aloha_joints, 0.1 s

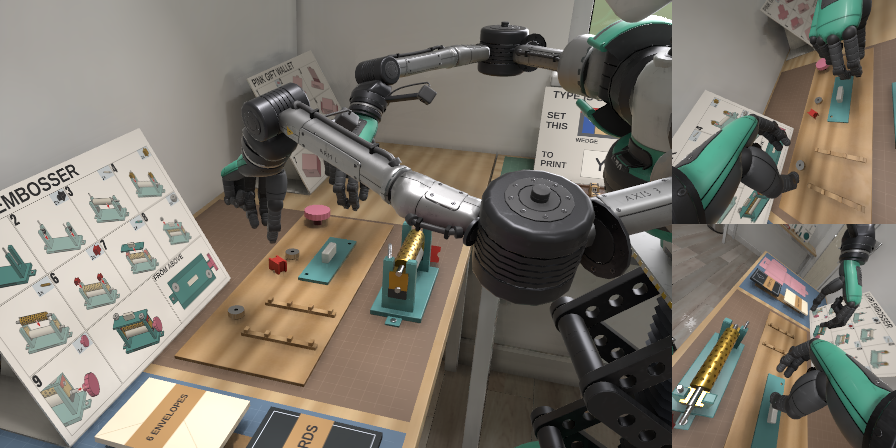R joints 102 58 -92 105 106 -54 -24, 519 -124 890, -2 3 -100, 40 92 2, 30, tips 15 24 124, 24 69 125, 6 69 126, -10 41 63, -22 40 56. L joints 91 30 -70 73 89 -67 -21, 639 59 914, 0 0 -100, -50 87 0, 40, tips 15 -19 124, 23 -74 125, 6 -74 125, -10 -40 66, -21 -39 60. Torso joints 180. Base. Camera 459 859 1295, 9 -90 -42, -99 -10 1
[1.591, 0.522, -1.214, 1.275, 1.556, -1.161, -0.373, 0.42, 0.015, -0.019, 0.124, 0.023, -0.074, 0.125, 0.006, -0.074, 0.125, -0.010, -0.040, 0.066, -0.021, -0.039, 0.060, 1.787, 1.004, -1.605, 1.830, 1.851, -0.935, -0.419, 0.31, 0.015, 0.024, 0.124, 0.024, 0.069, 0.125, 0.006, 0.069, 0.126, -0.010, 0.041, 0.063, -0.022, 0.040, 0.056, 0.180, 0.000, 0.000, 0.000]

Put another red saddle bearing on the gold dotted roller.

[1.593, 0.523, -1.212, 1.276, 1.557, -1.163, -0.373, 0.41, 0.015, -0.020, 0.124, 0.023, -0.074, 0.125, 0.006, -0.074, 0.125, -0.010, -0.040, 0.065, -0.021, -0.039, 0.060, 1.789, 0.864, -1.668, 1.642, 1.777, -0.852, -0.312, 0.31, 0.015, 0.023, 0.124, 0.023, 0.069, 0.125, 0.006, 0.069, 0.126, -0.010, 0.041, 0.065, -0.021, 0.040, 0.058, 0.179, 0.000, 0.000, 0.000]
